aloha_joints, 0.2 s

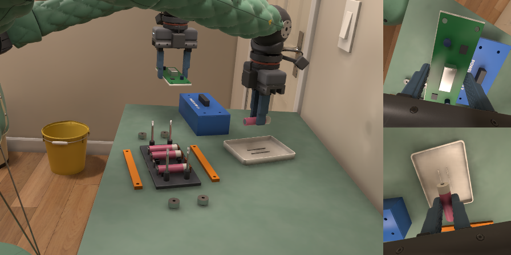R joints -51 144 48 91 121 -74 23, 850 -260 92, 0 0 -100, 28 -96 0, 17. L joints 109 25 -91 107 -72 92 4, 661 -51 133, -1 0 -100, 98 21 -1, 57. Torso joints 455. Camera 599 -1126 416, 11 92 -38, 99 -9 7
[1.905, 0.442, -1.584, 1.874, -1.249, 1.600, 0.073, 0.52, -0.891, 2.508, 0.833, 1.588, 2.109, -1.300, 0.395, 0.15, 0.455]

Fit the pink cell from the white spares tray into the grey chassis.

[1.906, 0.441, -1.584, 1.872, -1.248, 1.600, 0.072, 0.50, -0.844, 2.457, 0.826, 1.664, 2.093, -1.321, 0.436, 0.00, 0.455]
